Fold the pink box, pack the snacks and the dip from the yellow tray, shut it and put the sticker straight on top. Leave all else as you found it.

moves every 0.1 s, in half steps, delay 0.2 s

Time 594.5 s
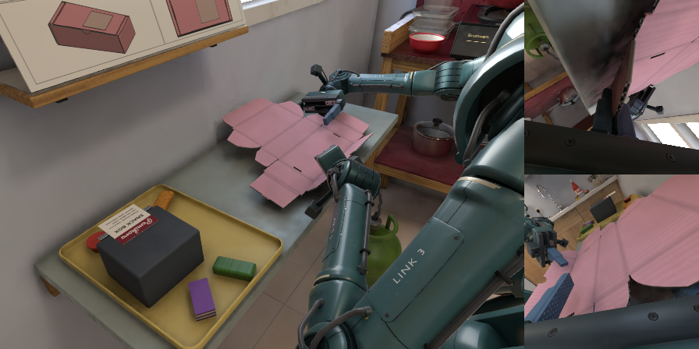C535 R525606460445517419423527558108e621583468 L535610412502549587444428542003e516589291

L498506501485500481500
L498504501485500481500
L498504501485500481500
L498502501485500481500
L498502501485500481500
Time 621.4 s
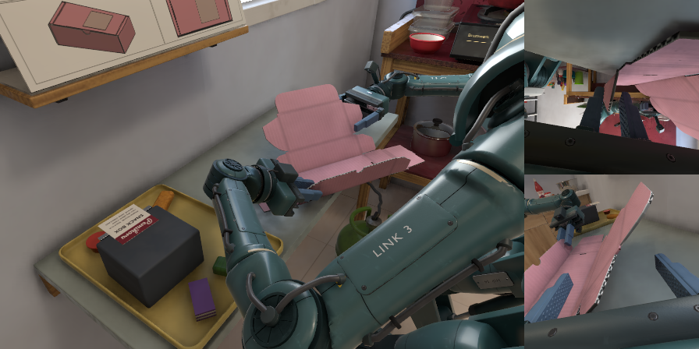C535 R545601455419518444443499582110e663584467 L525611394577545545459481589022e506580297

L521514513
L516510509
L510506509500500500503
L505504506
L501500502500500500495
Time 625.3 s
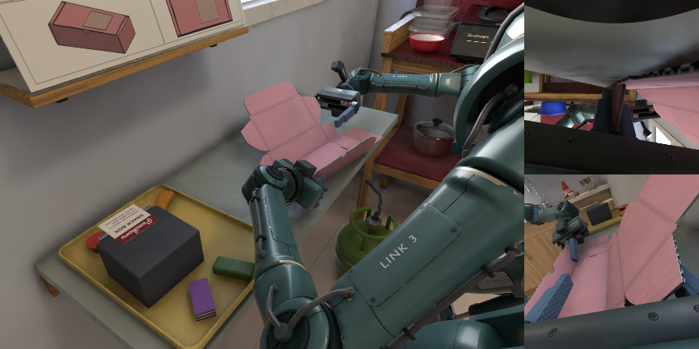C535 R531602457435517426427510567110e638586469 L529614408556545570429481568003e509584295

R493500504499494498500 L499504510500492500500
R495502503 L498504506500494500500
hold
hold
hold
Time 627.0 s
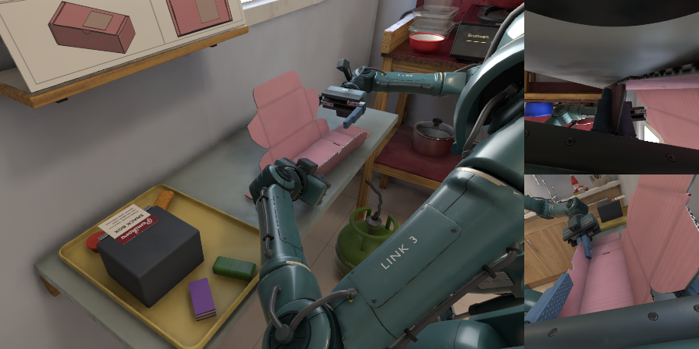C535 R536600452438518423423506563110e642586469 L528614410550545574424481562003e510585295

R518500482503500505500
R518498482
R518496482501500502500
R518496481
R518502481500498500500
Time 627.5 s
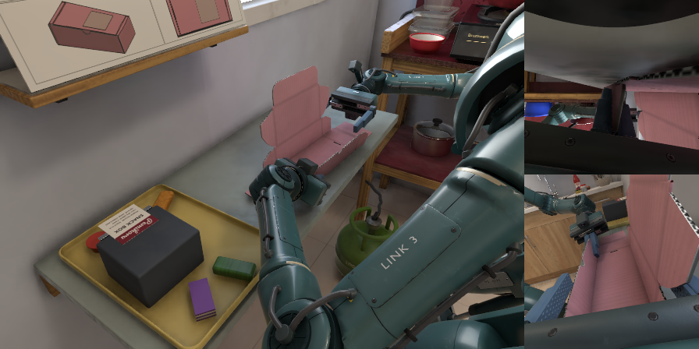C535 R541600447437518424423500564110e649586469 L528614410550545574424481562003e510585295

R518510482
R517516484
R517520486
R512522489
R509522492
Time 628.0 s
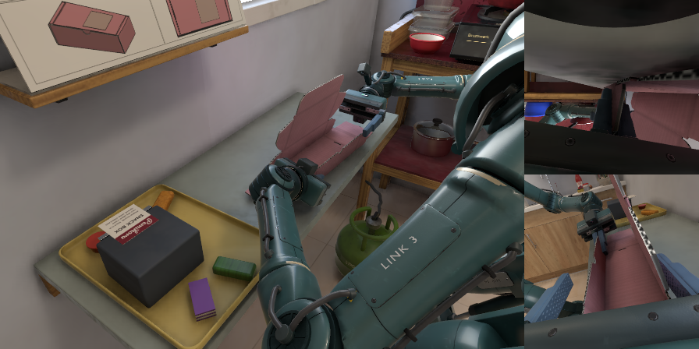C535 R546600443437518424423499564110e654586468 L528614410550545574424481563003e510585295

R506518494
R506512495
R502510499
hold
hold
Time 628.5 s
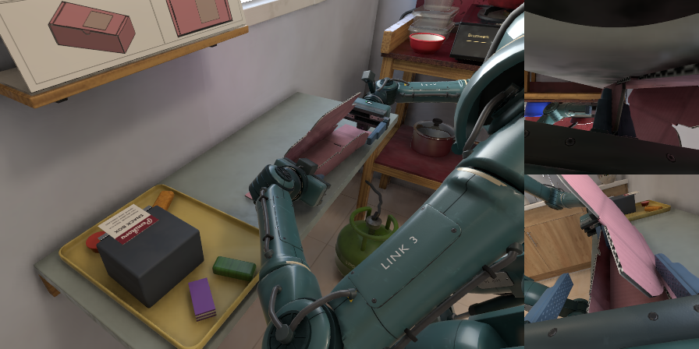C535 R548604441437517424423499564110e656588466 L528614410550545574424481563003e510585295

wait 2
R500508500
R500510500
R502512499499502496500
R502514499
R503512497499502498500
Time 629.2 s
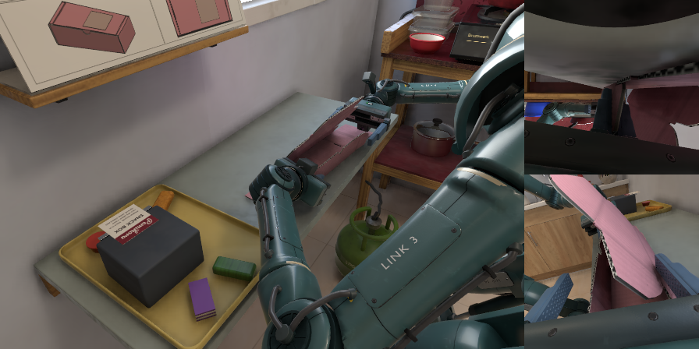C535 R549605441437517424423498564110e657588466 L528614410550545574424481563003e510585295

R504514495e504496501
R504516495
R503516497
R503516497
R503518497
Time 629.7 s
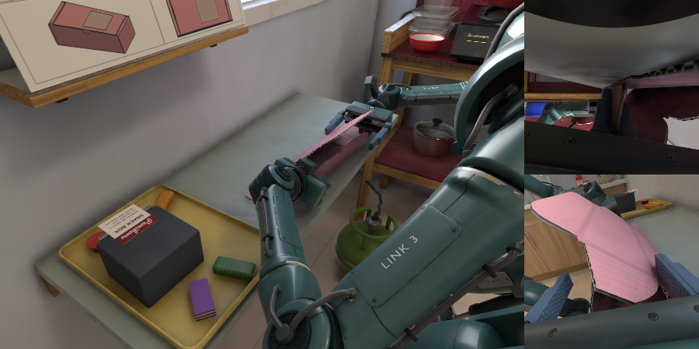C535 R549607440436517425424498565110e658588466 L528614410550545574424481563003e510585295

R503518497
hold
R502516499
hold
hold
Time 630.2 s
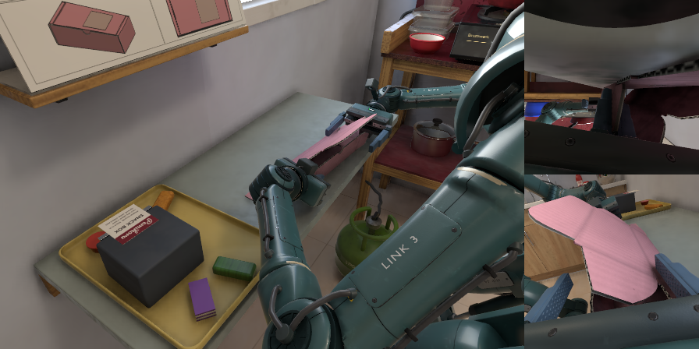C535 R550608439436516425424497565110e658588465 L528614410550545574424481563003e510585295

hold
hold
hold
hold
hold
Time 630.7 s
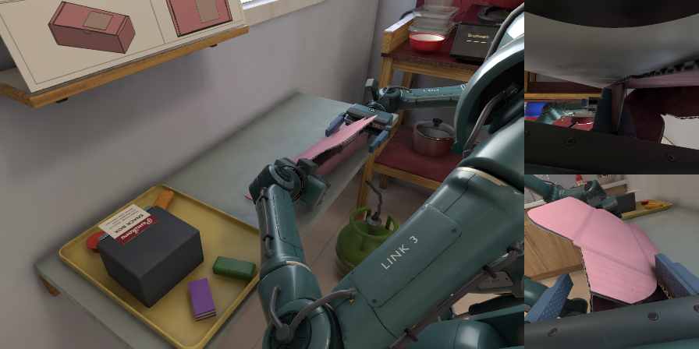C535 R550608439436516425424497565110e658589465 L528614410550545574424481563003e510585295

hold
hold
hold
hold
hold
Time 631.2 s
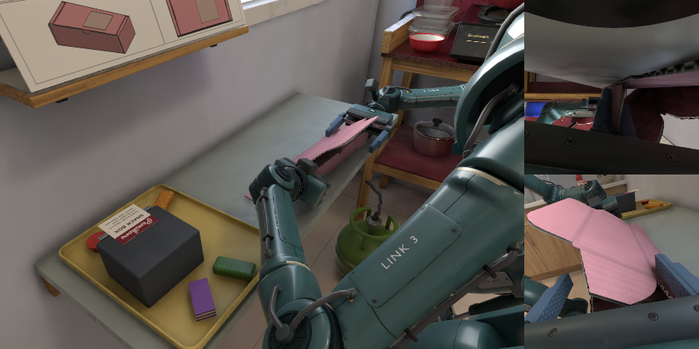C535 R550609439436516425424497565110e658588465 L528614410550545574424481563003e510585295

hold
hold
hold
hold
hold
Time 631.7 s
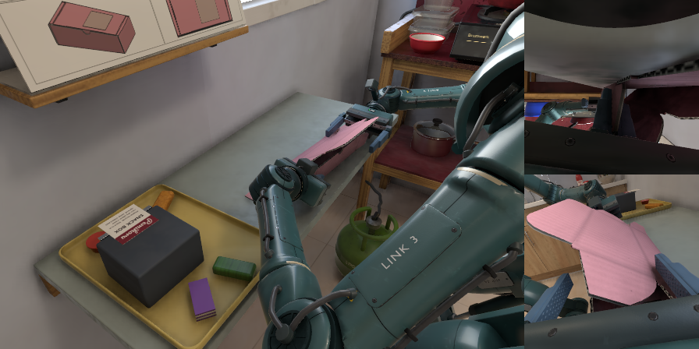C535 R550609439436516425424497565110e658588465 L528614410550545574424481563003e510585295

hold
R500508500500500494500
R498504501
R494498505
R491490508
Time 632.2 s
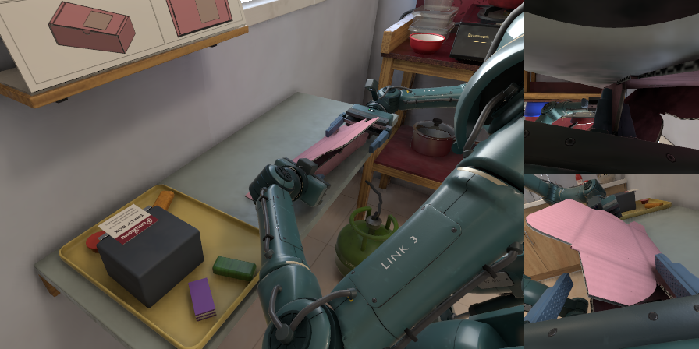C535 R550609439436516425424497565110e658588465 L528614410550545574424481563003e510585295

R487488515
R485488521
R489494524501502496500
R496500526504502495500
R502504528507502492500
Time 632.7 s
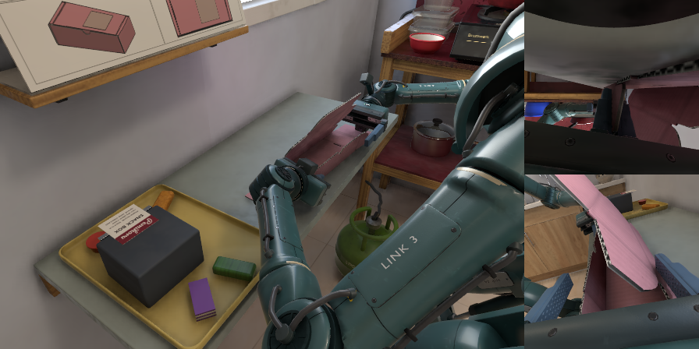C535 R547606442436518425424499565110e656587466 L528614410550545574424481563003e510585295

R504508528509500492500
R508512528509500492500
R511514526509500492500
R511514524508500494500
R511516524506500494500
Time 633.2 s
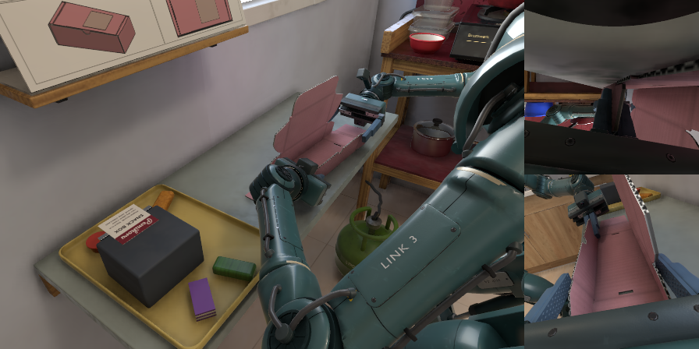C535 R548608449437527427424500565110e655584469 L528614410550545574425481563003e510585295

R513518525506500494500
R511518524506500494500
R510516522506500495500
R509512519506500495500
R506508514
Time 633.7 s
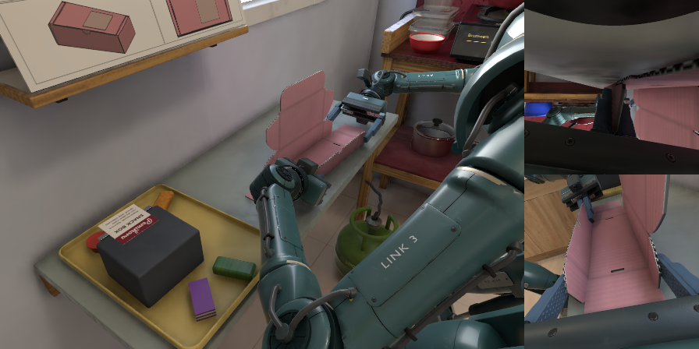C535 R551612456439534429424500565110e655582471 L528614411550545574424481562003e510585295

R503506509503500497500
R503504505
hold
hold
hold
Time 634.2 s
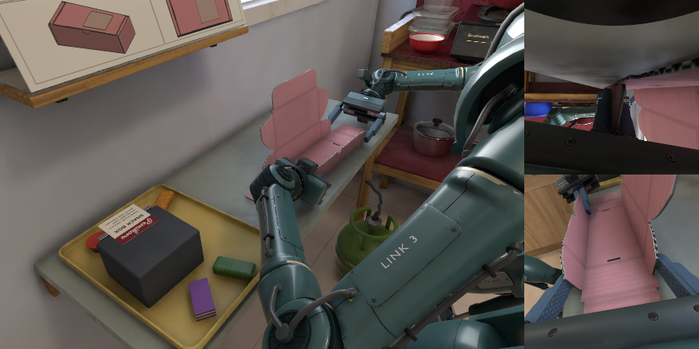C535 R552613459440538430424500565110e656581471 L528614411550545574424481562003e510585295

hold
R498500499500500500492
R498500499500500500490
R496500501500498500490
R496502501500498500490
R492500498500498500490
R490500493500498500490
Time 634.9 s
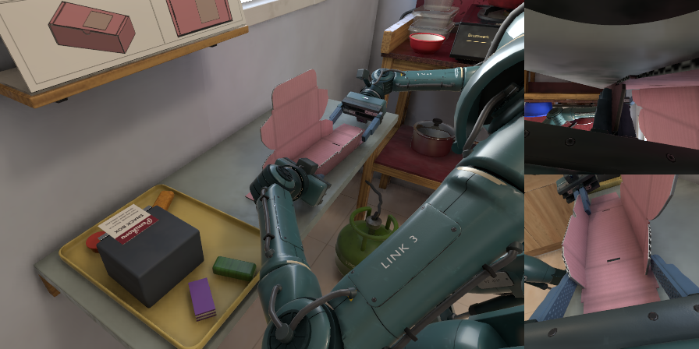C535 R552613459440538429424500565094e655581471 L528614411549545574424481562003e510585295

R486500485500498500490
R483500480500500500490
R479500473500500500490
R476500470500500500490
R474500469500500500470
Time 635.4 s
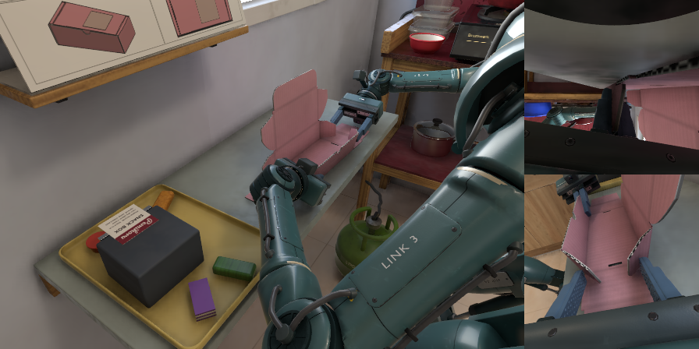C535 R549613456441538429423500564069e653582471 L528614410549545575423481562003e510585295

R474498469500500500493
R477498474
R484498483500500500517
R491500489
R495500490
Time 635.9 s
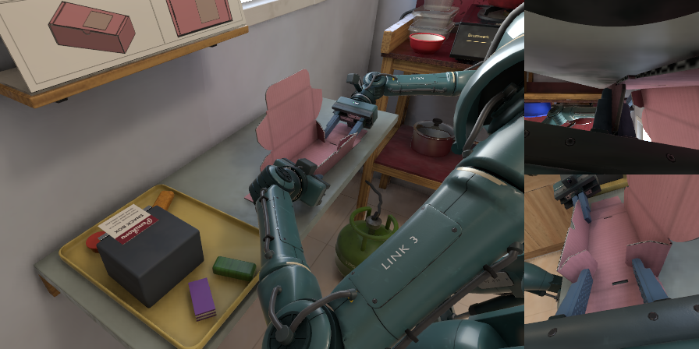C535 R544613450441538429423500564054e649584470 L528614410549545575423481561003e510584294

R496500493
hold
hold
hold
hold
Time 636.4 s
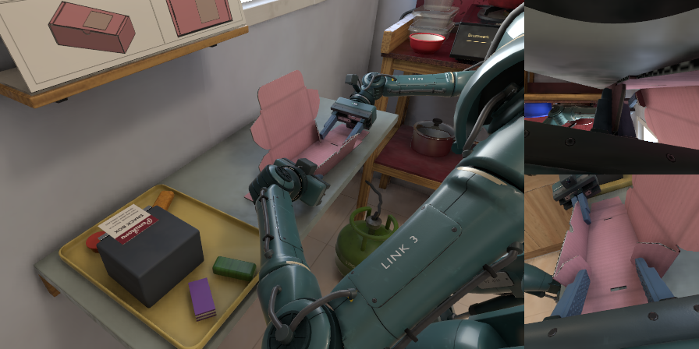C535 R543613448441538429423500564062e648584470 L528614410549545575424481562003e510584294

R502500501
R505500504499500502497
R509498511502500501500
R512498516504498501500
R516498522504498501500
R520498525506498500500
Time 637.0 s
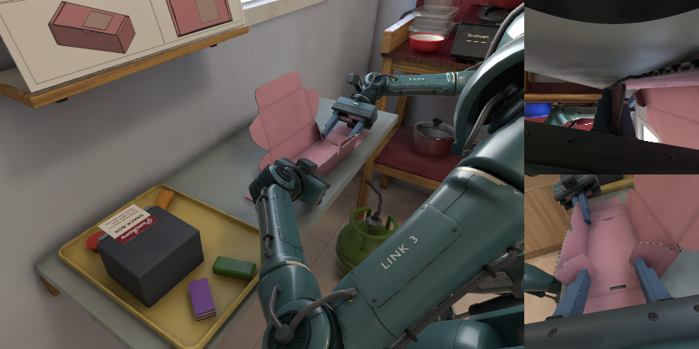C535 R544613449441538429423499564058e649584470 L528614410549545575424481562003e510584295

R522496525506498500500
R518494522508498502503
R518494522508498502500
R521492521510496503490
R521490521515492507500
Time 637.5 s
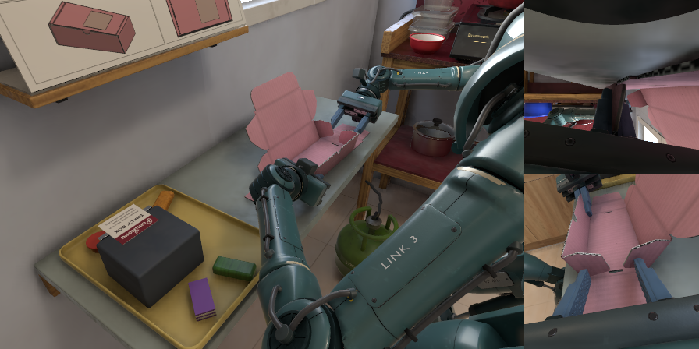C535 R549612455442541430422495562062e653581472 L528614410549545575424481562003e510584295

R523488522519490508488
R525486522522486511500
R524486524525484514492
R525488522527482514500
R525488522529482515493
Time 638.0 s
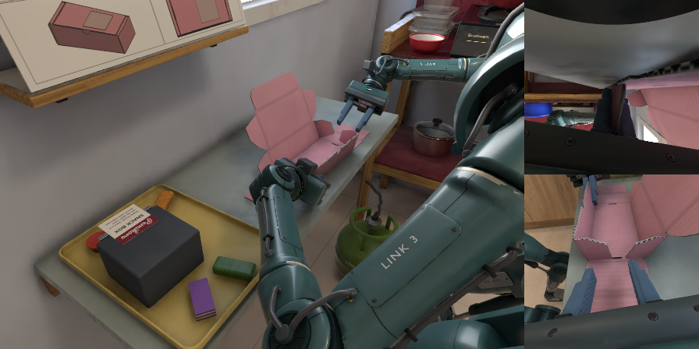C535 R555609461444548432418481554044e657577474 L528614410549545575424481562003e510584295

R525490522528480517500
R523492522526480516494
R523496520524482516500
R523500520523482513493
R523504520523482513500
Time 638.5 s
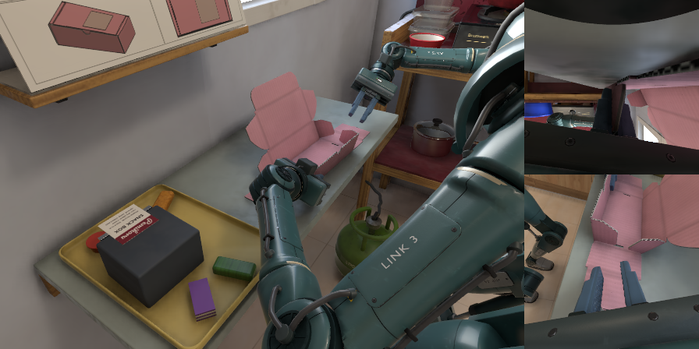C535 R561606467448557436415457532022e661573475 L528614410549545575424481562003e510584295

R523504522523480515494
R525504520521480515500
R525504520521480515500
R523506520521478515500
R519506518520478517491
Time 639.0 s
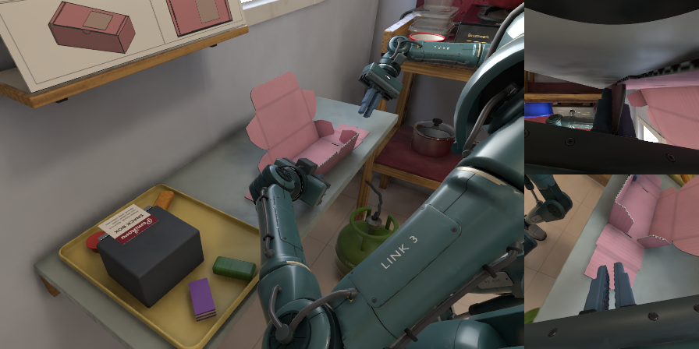C535 R567606472450563440419442506009e664570475 L528614410549545575424481562003e510584295

R516504515518480516500 L502502501501500498500
R513504512518480516500 L502500501501500496500
R508506507517480513500 L502498501503500497500
R506506502515482513500 L502496501503502497500
R502508501514484515500 L501492498503502497500
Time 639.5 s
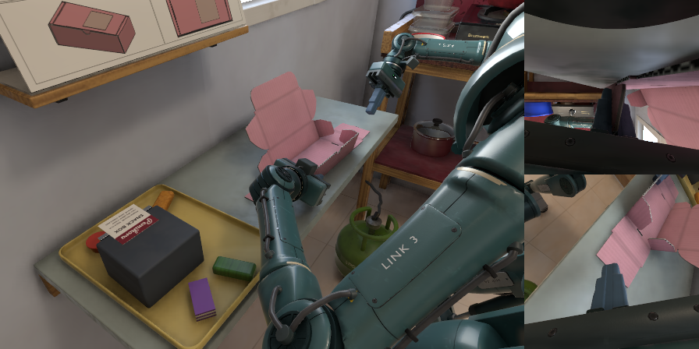C535 R573607476452566442430431480000e667569475 L528614410549544575423481562003e510585295

R500514500514482517500 L501492498503500497500
R499518498512482516500 L500494500503500497500
R499520496512482514500 L500494500503500497500
R499518498510484514500 L500494500
R499518498509486511500 L498494499502500499500
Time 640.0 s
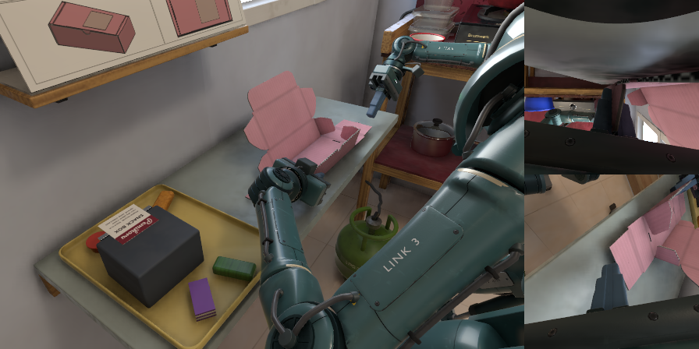C535 R573610476452567443445426460000e667570474 L528613410551541576423482562003e511585294

R500514500506490508500 L498496501504500499500
R501508498505494506500
R500504500
hold
R500500500
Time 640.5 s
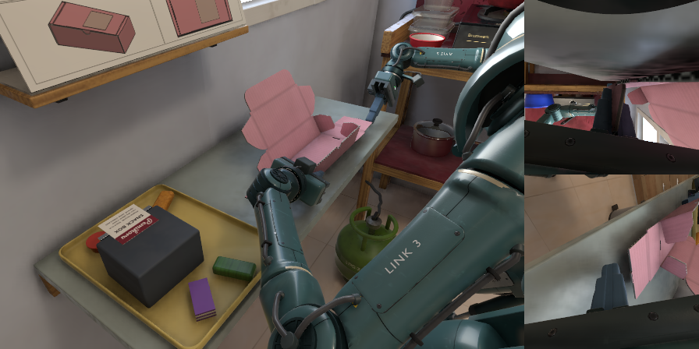C535 R573614475452566442457425449000e666572473 L528612410551539577423481561003e511586294

hold
hold
R499500498
R495502494
R491504489
R490504486
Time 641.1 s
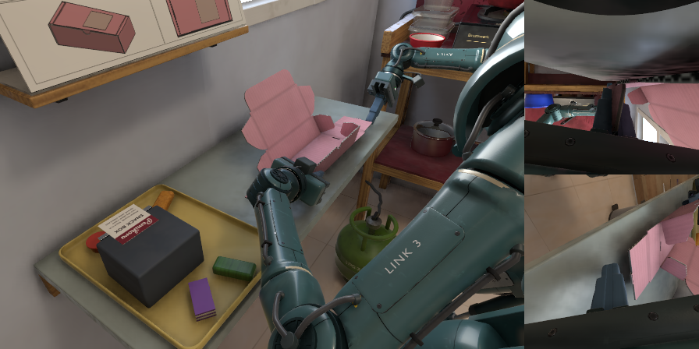C535 R573614475452567443457425449000e666572473 L528612410551539577423481561003e511586294

R490504486
R489504488
R491500489
R491498489
R492496491
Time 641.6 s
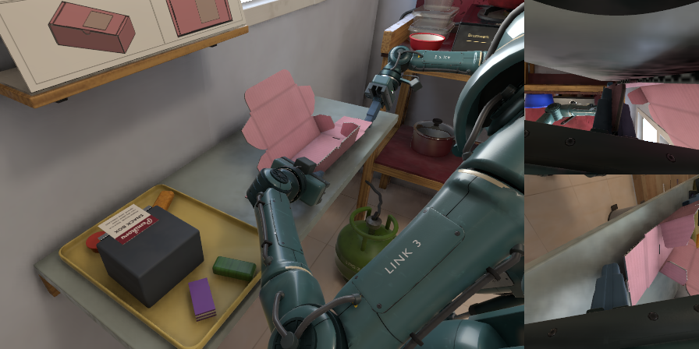C535 R570615472452567443457425449000e665574473 L528612410551539577423481561003e511586294

R492496491
R494492494 L500502500
R494490494 L502504501498500501500
R495486494 L502506501
R496484493 L502508501497500503500
